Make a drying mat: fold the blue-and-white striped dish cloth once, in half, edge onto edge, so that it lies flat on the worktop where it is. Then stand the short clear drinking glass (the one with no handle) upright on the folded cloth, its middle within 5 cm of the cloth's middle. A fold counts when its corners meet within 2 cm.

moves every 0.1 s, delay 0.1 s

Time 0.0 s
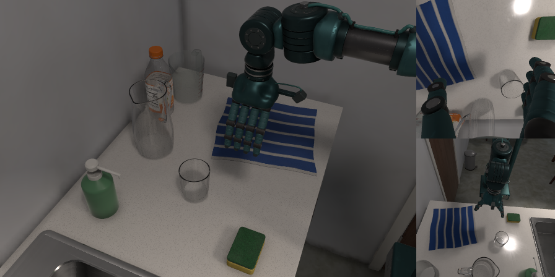C543 R529653423500600500461500408126t500424645i535574647m512574647r488574647l465574647

hold
R498501503500505500500t500503500i500496500m500496500r500496500l500496500
R495502508500512500500t500507500i500493500m500493500r500493500l500493500
R493504512500518500500t500510500i500490500m500490500r500490500l500490500
R492504513500520500500t500510499i500490499m500490499r500490499l500490499
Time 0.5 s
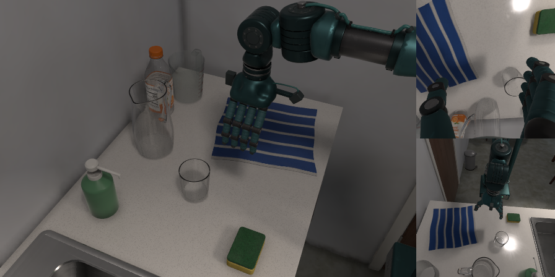C543 R528654425500600500452500412121t500429645i535568647m512568647r488568647l465568647

R492504513500520500500t500509499i500490499m500490499r500490499l500490499
R492505513500520500500t500508500i500490500m500490500r500490500l500490500
R492506513500520500500t500507499i500490500m500490500r500490500l500490500
R492507513500520500500t500507499i500489500m500489500r500489500l500489500
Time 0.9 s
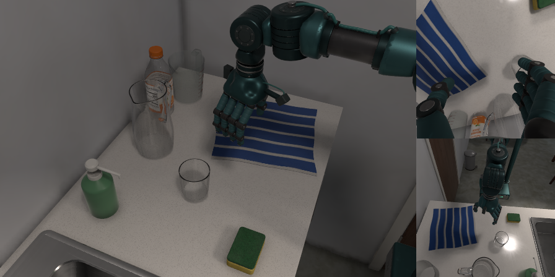C543 R524656430500600500430500429098t500439645i535555647m512555647r488555647l465555647

R492508513500520500500t500507499i500488500m500488500r500488500l500488500
R492508513500520500500t500508500i500488500m500488500r500488500l500488500
R492508513500519500500t500509500i500489500m500489500r500489500l500489500
R492509513500519500500t500510500i500495500m500495500r500495500l500495500
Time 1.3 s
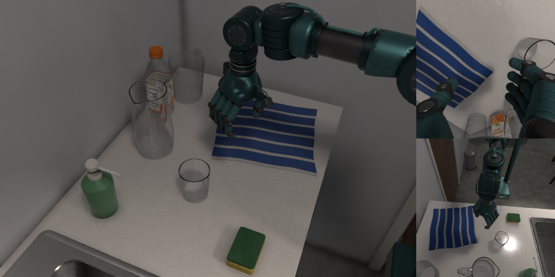C543 R521659435500600500413500450078t500445645i535541647m512541647r488541647l465541647

R492511513501520500500t500511500i500496500m500496500r500496500l500496500
R492513513501520500500t500512500
R491514513500520500500t500500499i500499500m500499500r500499500l500499500
R492516513500520500500t500506500i500496500m500496500r500496500l500496500
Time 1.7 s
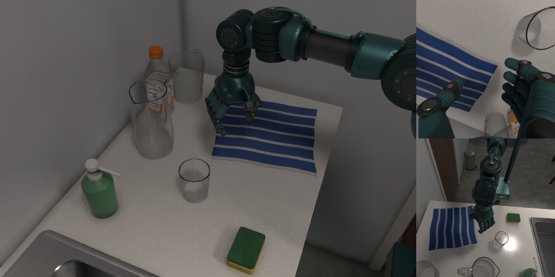C543 R518663440500600500403500475062t500456645i535536647m512536647r488536647l465536647

R492518512500519501500t500501500i500499500m500499500r500499500l500499500
R493521512500519501500t500505500
R494525511500517500500t500505500
R494527509500514500500i500499500m500499500r500499500l500499500
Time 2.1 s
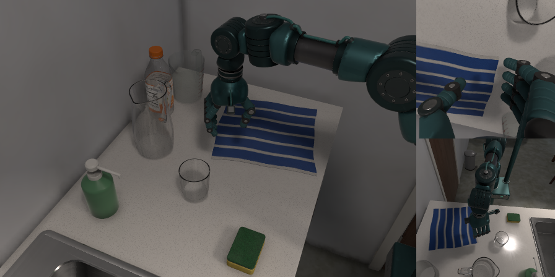C543 R515670445500600500400500501059t500458645i535535647m512535647r488535647l465535647

R495528507501511500500t500511499i500496500m500496500r500496500l500496500
R497528506500509500500t500502500i500501500m500501500r500501500l500501500
R497528504500507500500
R498528504500505500500
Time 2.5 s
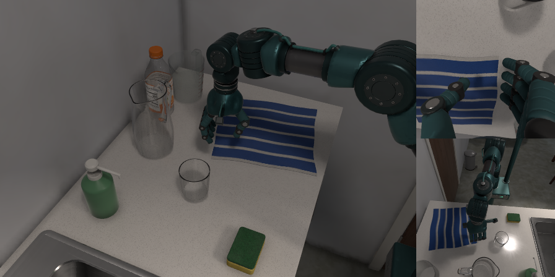C543 R513681448500600500401500516052t500464644i535534647m512534647r488534647l465534647

R498528503501504500500i500501500m500501500r500501500l500501500
R499525502
R500518500
R500509500
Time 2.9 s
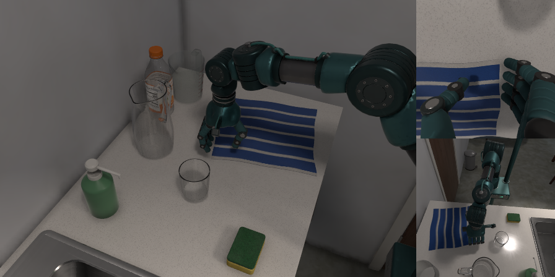C543 R513692449500600500402500521055t500463644i535536647m512535647r488535647l465535647

hold
hold
R500501500t500501500
R500508500t500504500i500496500m500496500r500496500l500496500
R501516500t500505500i500495500m500495500r500495500l500495500
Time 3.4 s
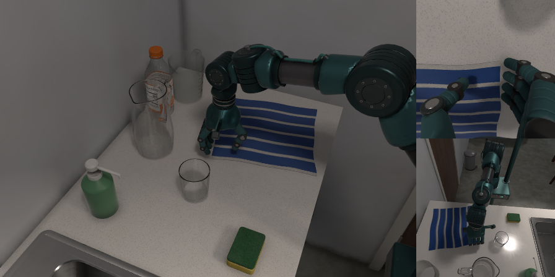C543 R513693449500600500402500521055t500463644i535536647m512535647r488535647l465535647

R501519500t500505500i500495500m500495500r500495500l500495500
R501517501t500505500i500495500m500495500r500495500l500495500
R501514500t500505500i500495500m500495500r500495500l500495500
R500511500t500502500i500499500m500499500r500499500l500499500
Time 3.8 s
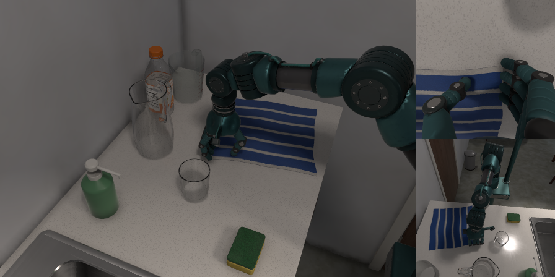C543 R513699449500600500402500521045t500467645i535530647m512530647r488530647l465530647

R501508500t500506499i500498500m500498500r500498500l500498500
Rt500513497i500496499m500495499r500495499l500495499
Rt500518495i500494499m500493499r500493499l500494499
Rt500515496i500494499l500494499
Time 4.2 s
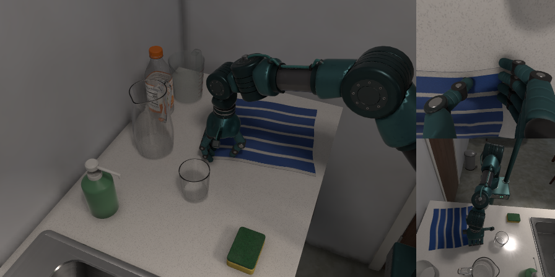C543 R513701449500600501402500521038t500471644i535527646m512527646r488527646l465527646

Rt500509498i500495500m500496500r500496500l500496500
Rt500505499i500494500m500496500r500496500l500496500
R503506499t500510497i500491499m500493499r500493499l500493499
R504506499t500513495i500490498m500492499r500492499l500492499
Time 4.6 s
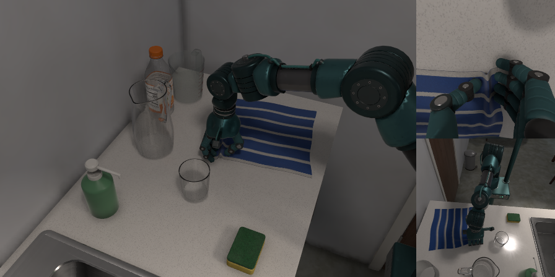C543 R513701449499600501402499521019t500484641i535523646m512521645r488521645l465521645

R504505498t500512495i500490498m500493499r500493499l500493499
R504504499t500510497i500493499m500494500r500494500l500494500
R504504499i500495500m500495500r500495500l500495500
R504503499t500506499i500495500m500496500r500496500l500496500
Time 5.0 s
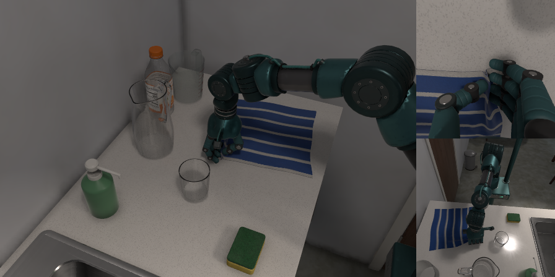C543 R514701449499600501402499521000t500495637i535513644m512512644r488512644l465513644

R504503499t500505499i500495500m500496500r500496500l500496500
R504503499t500506499m500495500r500495500l500496500
R505503499t500506498i500497500
R505503499t500507497i500497499m500494499r500494499l500497499
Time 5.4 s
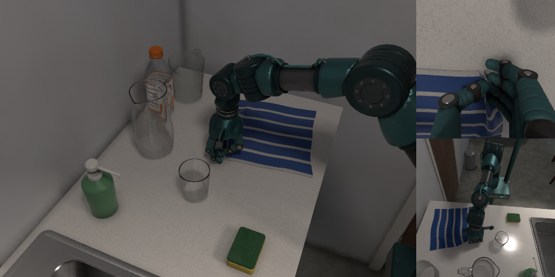C543 R515701449500600501402499521000t500497638i535507644m512510644r488510644l465508644

R504503499t500508496i500497499m500493498r500493498l500497499
R504503499
R504503499i500498500l500498500
R504502499
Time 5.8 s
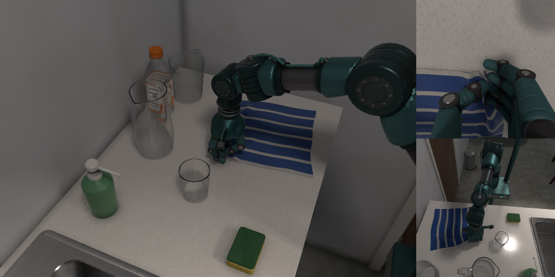C543 R516701448500600501402500521000t500498638i535504643m512510645r488510645l465505643

R503502499t500508496m500493498
Rt500509496r500492498l500499500
Rm500492498
Ri500499500l500499500
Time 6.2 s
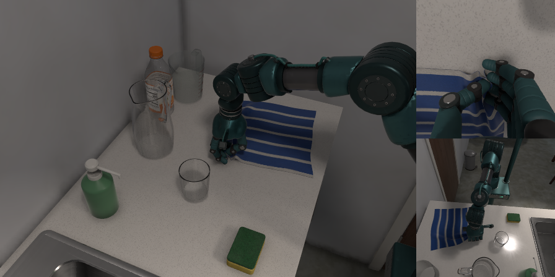C543 R517701448500600501402500521000t500498639i535503643m512510645r488510645l465503643

Rl500499500
R503500499t500510495i500498500m500491497r500491497l500498500
R507493498
R513483497
R518473496t500511495r500490497
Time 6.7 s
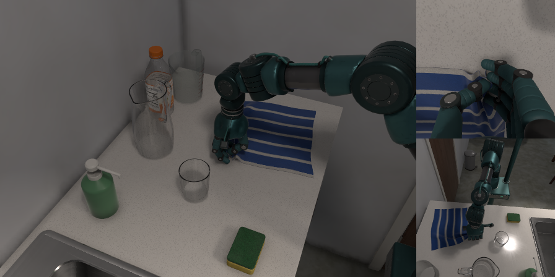C543 R519699448500600500402500521000t500498639i535502643m512510646r488510646l465502643

R523469494m500490497
R527468493t500511494i500499500l500499500
R530470493r500489496l500498499
R534473492t500512493i500498499m500489496
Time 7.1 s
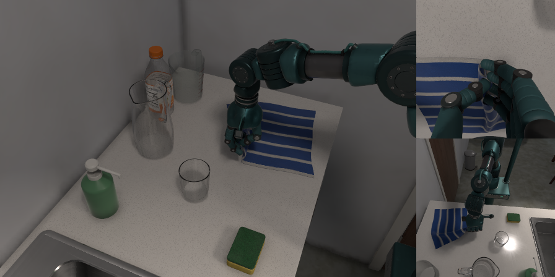C543 R528687445500600501402500521000t500498640i535501643m512510647r488510647l465501643

R537480490499500500500
R540488489l500499500
R534495491
R520498495
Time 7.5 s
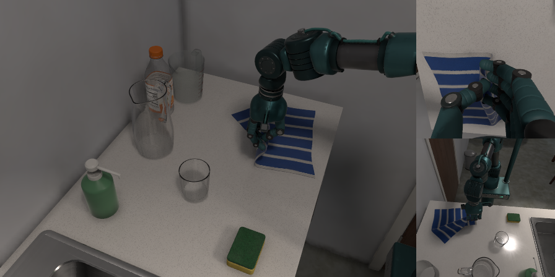C543 R542681442499600500402500521000t500498640i535500643m512510647r488510647l465500643

hold
Rr500489496
hold
hold
Rm500489496
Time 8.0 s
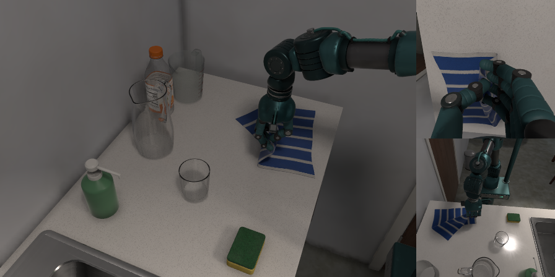C543 R546680441500600500402500521000t500498640i535499643m512510647r488510647l465500643

R502501499
R514506495
R528512490
R533521488
R530527488
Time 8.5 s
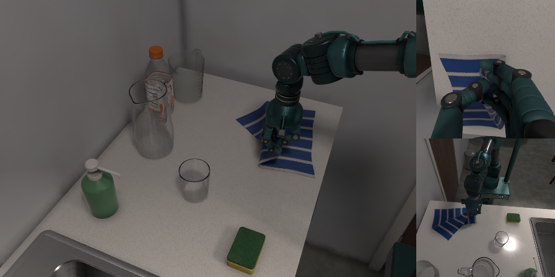C543 R552683439500600500402500521000t500498640i535499643m512510647r488510647l465500643

R523529490
R517526492
R511523494
R506517495
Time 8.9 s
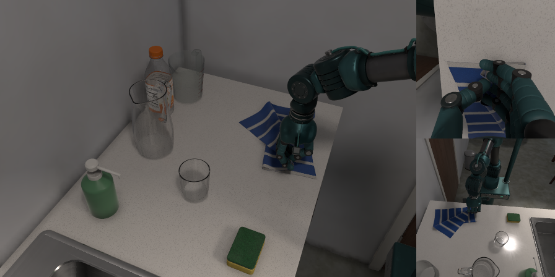C543 R561694435500600500402500521000t500498640i535499643m512510647r488510647l465499643

R503510497
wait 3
Rt500511494i500501501m500490496r500490496
Rt500501499i500508503m500498498r500498498l500508502
Rt500484503i500515503m500509500r500509500l500515503
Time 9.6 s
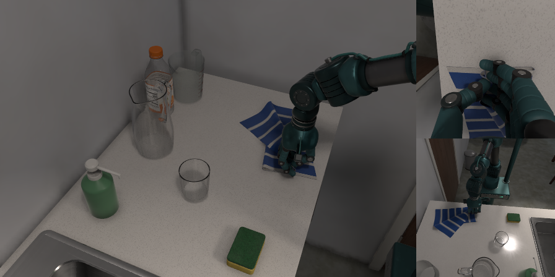C543 R562698434500600500402500521000t500498640i535500643m512510647r488510647l465499643

Rt500476504i500520503m500516500r500516500l500520503
Rt500472504m500515500r500515500
Rt500482502i500514501l500514501
hold
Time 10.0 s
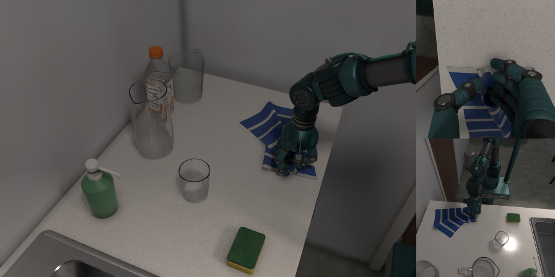C543 R562698434500600500402500521022t500482643i535518646m512522647r488522647l465517646

Ri500505500
Rt500498500
hold
hold
hold
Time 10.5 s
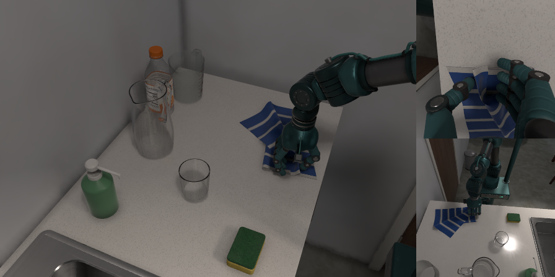C543 R562698434500600500402500521036t500472644i535526647m512526647r488526646l465526647

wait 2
R500499500
R500494500
R500488500
R499482500
R497479505500498500500
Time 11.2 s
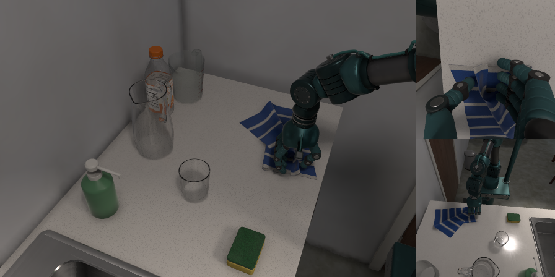C543 R562695434500600500402500521036t500472644i535526647m512526647r488526646l465526647

R491478517500492500500
R486481531500485500500
R482487539500481500500
R480491541500480500500
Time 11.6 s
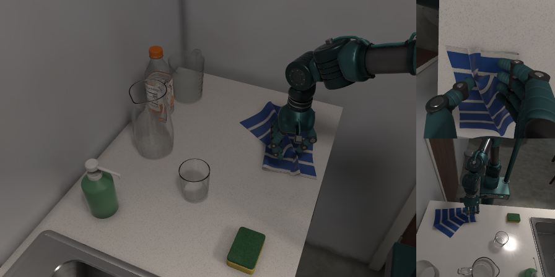C543 R558687442500600500400500508036t500472644i535526647m512526646r488526646l465526647

R479495542500479500500
R479497542500479500500
R479500542500479500500
R479503542501480500500
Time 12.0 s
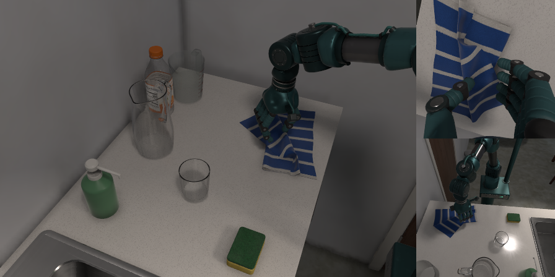C543 R550685458500600499402500480036t500472644i535526647m512526646r488526646l465526647

R479506542501479500500
R480509541501480500500
R481513539500481500500
R483514535500483500500
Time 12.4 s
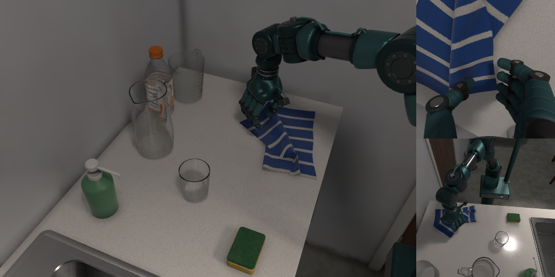C543 R542687474500600500411500453036t500472644i535526647m512526646r488526646l465526647

R486513529500486500500
R490510521501490501500
R495506511501495501500
hold
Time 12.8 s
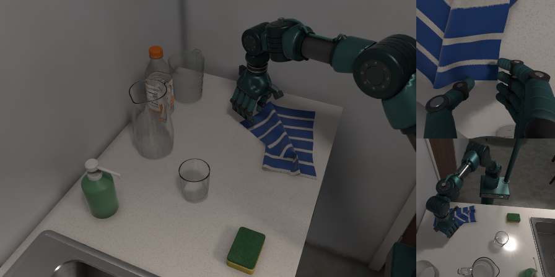C543 R537692485500600499421500439036t500472644i535526647m512526646r488526646l465526647

hold
R500500499500500500500
hold
R500506500
R501514501
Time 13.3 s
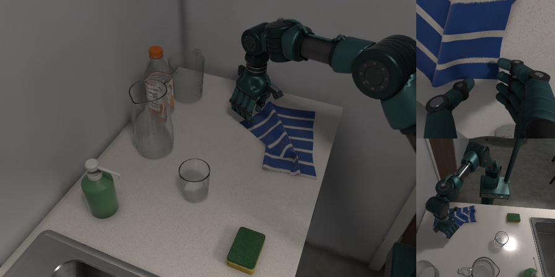C543 R536692485500600500421500438036t500472644i535526647m512526646r488526646l465526647

R502519501
R502518501500501500500
R502516501
R501513501
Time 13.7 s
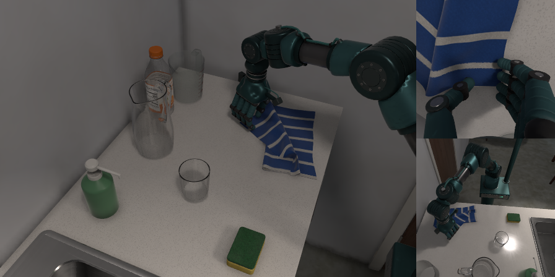C543 R537699485500600500421500439036t500472644i535526647m512526646r488526646l465526647

R501508501
hold
hold
R502504501l500499500
Rt500504500i500496500m500496500r500496500l500496500
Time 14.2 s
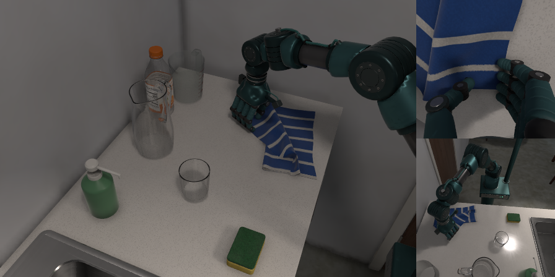C543 R537700486500600500421500439036t500472644i535526646m512526646r488526646l465526647

R503504502l500495500
R503504502t500504500i500495500m500496500r500496500l500495500
R503504502t500504500i500496500m500496500r500496500l500495500
R503504502t500504500i500496500m500496500r500496500l500495500
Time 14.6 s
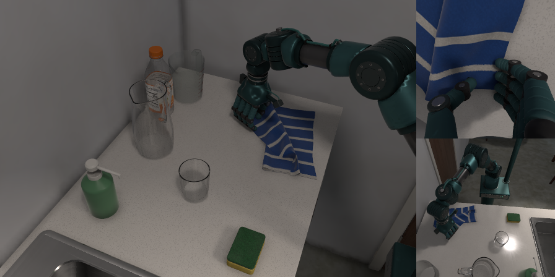C543 R538700486500600500421500439028t500476644i535522646m512522646r488522646l465521647

R503504502i500496500l500495500
R503504502t500504501i500496501m500496501r500496501l500495500
R503504502i500496501l500495500
R504504502t500503501i500496501m500496501r500496501l500495500
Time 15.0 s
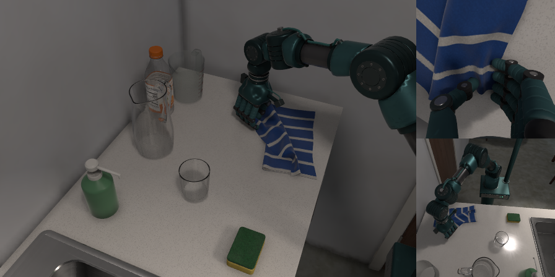C543 R539700487500600500421500439020t500480644i535517646m512518646r488518646l465515647

Rt500504500i500495500m500495500r500495500l500495500
R503504501t500504500i500495500m500495500r500495500l500495500
R503504502t500504500i500495500m500495500r500495500l500495500
R503504502t500504500i500495500m500495500r500495500l500495500
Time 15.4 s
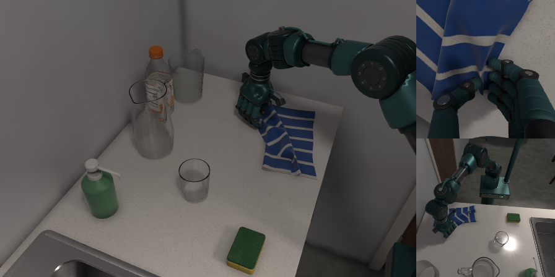C543 R540700488500600500421500439010t500484644i535511646m512513646r488513646l465510647

R502504501t500504500i500495500m500495500r500496500l500495500
Rt500504500i500495500m500496500r500496500l500495499
Ri500496501m500496501r500496501l500494500
Rt500503501i500496501m500496501r500496501
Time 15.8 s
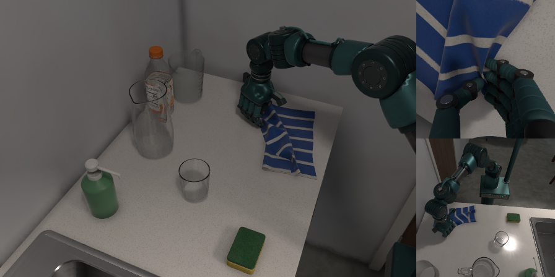C543 R541700488500600500421500439001t500488644i535505646m512507646r488507646l465504646

Rt500503501i500496500m500496500r500496500
R501503500t500504501m500495500r500495500
R504497501500501500500t500503500i500498500
R508489502500503500500t500508496i500497498m500496498r500496498l500497498
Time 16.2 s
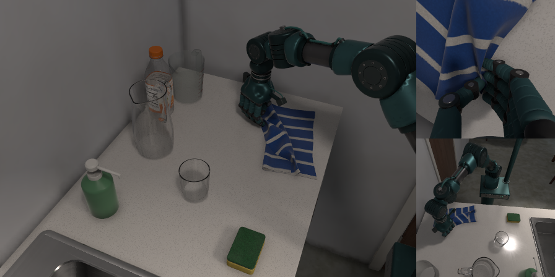C543 R541700488500600500421500439000t500490645i535501646m512504647r488504647l465500647

R513478503500507500500t500517491i500493497m500492496r500492496l500493497
R518469504500510500500t500524486i500490495m500489494r500489494l500491495
R522467506500515500500t500523487i500493497l500493497
R523469506500518500500
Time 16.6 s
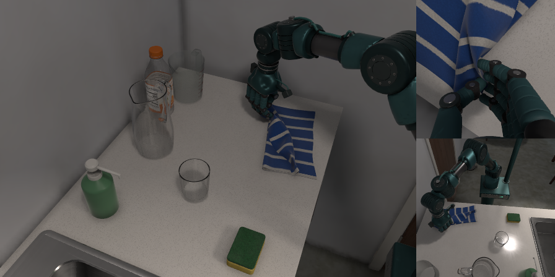C543 R546691490500600500415500448000t500492644i535494643m512505647r488504647l465493643

R523476507500520500500
R524480507500521500500
R524489507500521499500
R524494506500520499500r500488495
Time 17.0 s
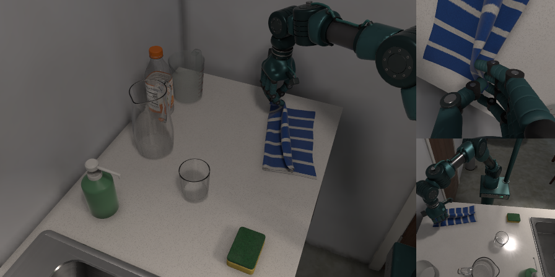C543 R555682492499600500404500472000t500493644i535492642m512505647r488505647l465491642

R516498504500513500500
R507499502500506500500
hold
hold
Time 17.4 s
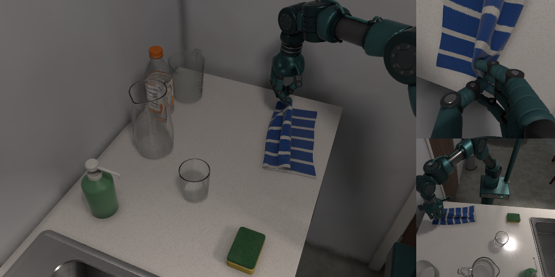C543 R561681494500600500401500488000t500493644i535492642m512505647r488505647l465491642

hold
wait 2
R511504502500508500500
R522510504500516500500
R529518505500520500500
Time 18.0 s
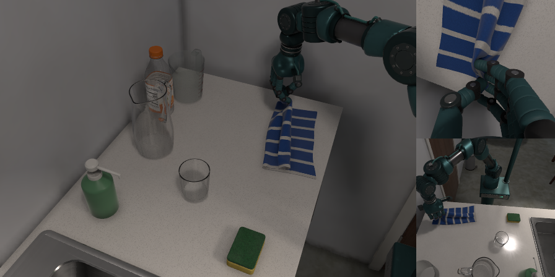C543 R562682494500600500400500490000t500493644i535492642m512505647r488505647l465491642

R526524505500518500500
R523527504500514500500
R519527503500509500500
R513523501
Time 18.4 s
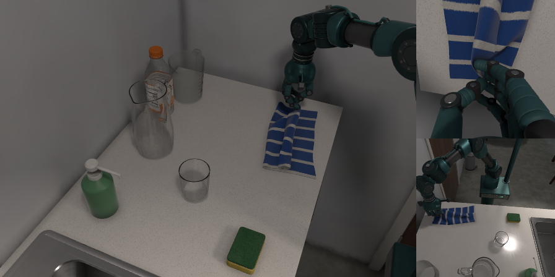C543 R572690496500600500401500515000t500493644i535492642m512505648r488505647l465491642

R509519500500502500500
R505511500
hold
hold
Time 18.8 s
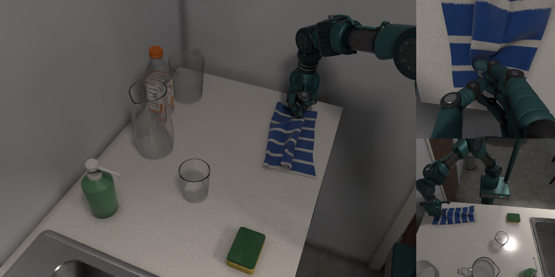C543 R576698496500600500402500519000t500493644i535492642m512505648r488505647l465491642

hold
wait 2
Rt500519489r500488495l500501500
Rt500508494i500510503m500498498r500499498l500511503
Rt500483501i500533507m500516501r500516501l500529506
